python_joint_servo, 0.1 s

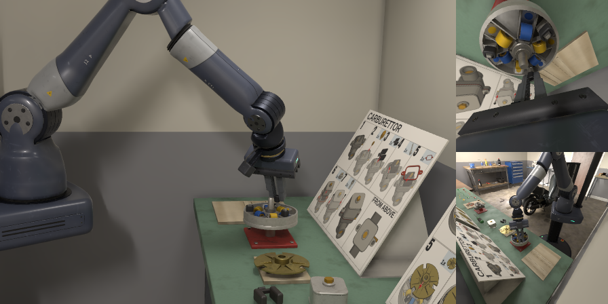R joints 41 49 81 37 46 -96, 522 -275 912, 41 23 -88, -49 87 0, 12. Torso joints 535. Camera -357 -1246 1276, 59 78 -20, 80 -60 2
arm.servo_j([0.721, 0.861, 1.411, 0.652, 0.810, -1.679])
arm.gripper.move(0.012)
torso.move(0.535)

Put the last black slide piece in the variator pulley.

arm.servo_j([0.721, 0.874, 1.409, 0.658, 0.803, -1.686])
arm.gripper.move(0.006)
